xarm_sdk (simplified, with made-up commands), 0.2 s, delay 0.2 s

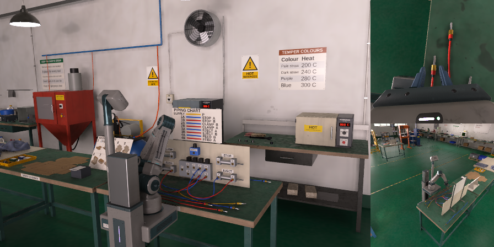R 262 324 861, -9 49 -87, 99 17 0, 34. Base. Camera -1316 -1062 1625, 85 50 -16, 50 -87 -3
arm.set_servo_cartesian([261.6, 323.8, 860.6, -179.8, -29.7, 99.6])
arm.set_gripper_position(265)
base.move(0.0, 0.0, 0.0)

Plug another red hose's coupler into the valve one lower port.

arm.set_servo_cartesian([263.4, 323.8, 851.5, -179.8, -29.7, 99.6])
